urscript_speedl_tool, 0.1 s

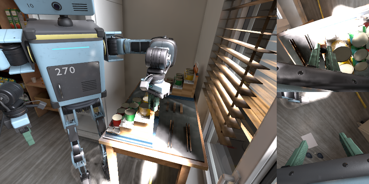R -461 443 424, 0 100 0, 69 0 -73, 77. L 67 321 477, 0 100 0, -70 0 72, 15. Base. Camera 551, 1 46 89, 100 -2 0

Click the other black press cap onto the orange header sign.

speedl(in_tool([0.000, 0.000, 0.000, 0.00, 0.00, 0.00]), a=5) # right
rq_move(77) # right
speedl(in_tool([0.000, 0.000, 0.000, 0.00, 0.00, 0.00]), a=5) # left
rq_move(255) # left
set_base([0.000, 0.000, 0.00])
